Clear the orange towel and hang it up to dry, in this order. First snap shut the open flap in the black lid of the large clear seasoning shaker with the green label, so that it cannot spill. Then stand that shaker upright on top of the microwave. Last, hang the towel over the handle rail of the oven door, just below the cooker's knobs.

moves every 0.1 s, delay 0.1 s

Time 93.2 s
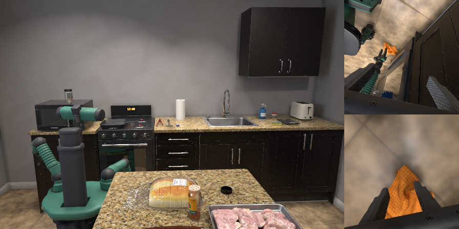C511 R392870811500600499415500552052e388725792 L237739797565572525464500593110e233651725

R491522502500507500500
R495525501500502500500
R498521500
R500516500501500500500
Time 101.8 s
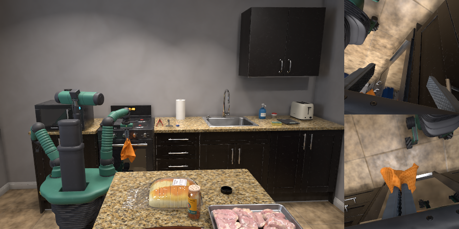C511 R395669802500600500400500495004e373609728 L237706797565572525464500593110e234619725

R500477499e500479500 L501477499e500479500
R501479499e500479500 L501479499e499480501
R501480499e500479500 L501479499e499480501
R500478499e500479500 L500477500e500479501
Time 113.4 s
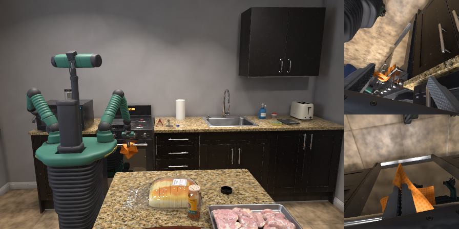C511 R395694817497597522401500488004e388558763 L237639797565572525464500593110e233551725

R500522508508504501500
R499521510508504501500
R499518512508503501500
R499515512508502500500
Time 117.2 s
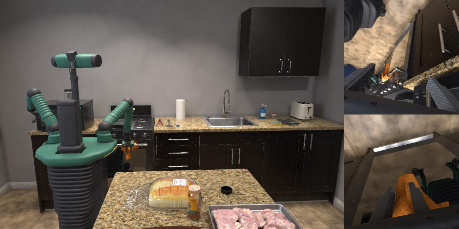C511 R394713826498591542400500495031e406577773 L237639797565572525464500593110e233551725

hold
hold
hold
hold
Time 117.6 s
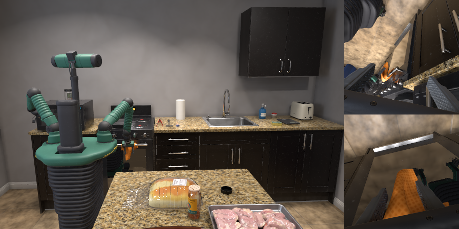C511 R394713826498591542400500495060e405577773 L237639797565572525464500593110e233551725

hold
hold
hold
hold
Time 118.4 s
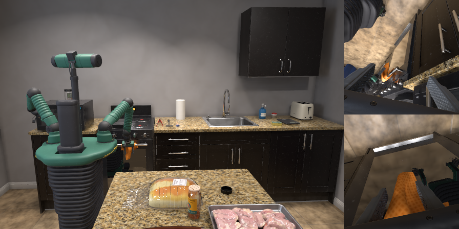C511 R394713826498591542400500495060e405577773 L237639797565572525464500593110e233551725

hold
hold
hold
R501497489498500500511
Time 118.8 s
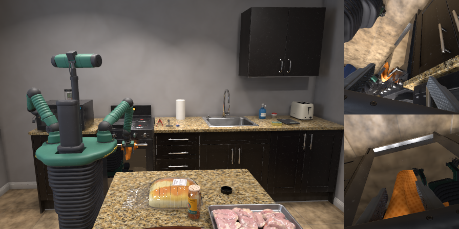C511 R394713826498591542400500495060e405577773 L237639797565572525464500593110e233551725

R502495478496500500521
R503493473495500500500
R504491472494500500511
R507486471491500499500
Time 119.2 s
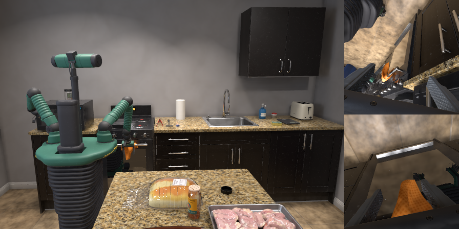C511 R395711817498593537400499495088e405574770 L237639797565572525464500593110e233551725

R510481469488500499508
R512475468487499499500
R514471466486499500508
R515470466485500500500
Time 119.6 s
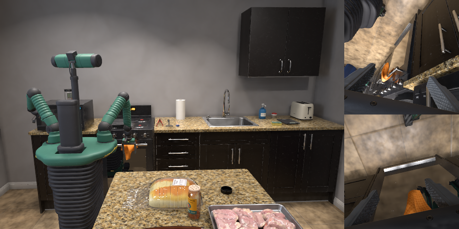C511 R399703804499598521400500494104e398564765 L237639798565572525464500593110e233551725

R515471468486500499504
R512476474488500499500
R509483480491500499500
R506491489
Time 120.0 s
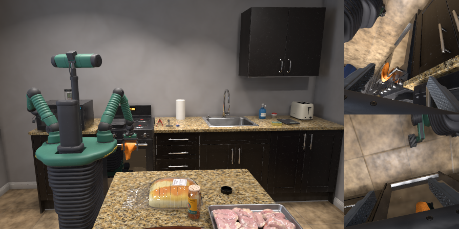C511 R405692792499600504400499495110e389555758 L237639797565572525464500593110e233551725

R503496496497500500500
hold
hold
hold
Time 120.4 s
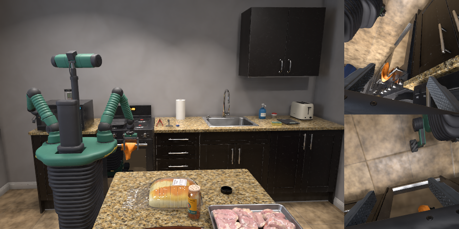C511 R406690790499600500400499495110e388554757 L237639798565572525464500593110e233551725

R500499499
hold
hold
hold
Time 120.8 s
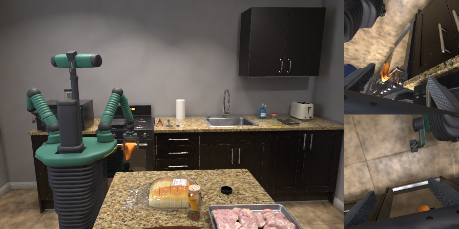C511 R406690790500600500400500495110e388554757 L237639797565572525464500593110e233551725

hold
hold
hold
hold
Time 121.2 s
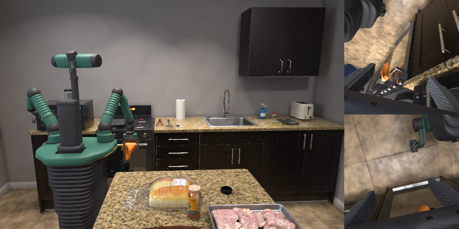C511 R406690790500600500400500495110e388554757 L237639797565572525464500593110e233551725

done
